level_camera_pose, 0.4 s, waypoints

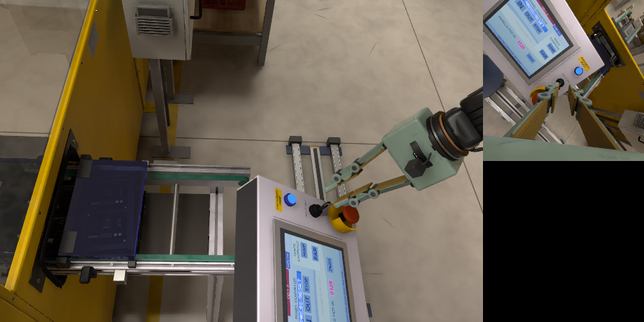R 275 755 430, -52 85 1, -60 -37 71, 26. Camera 1171, 7 83 55, 100 -8 0
R569689358448585501440463571026

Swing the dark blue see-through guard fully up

R557687377443582492446470579016
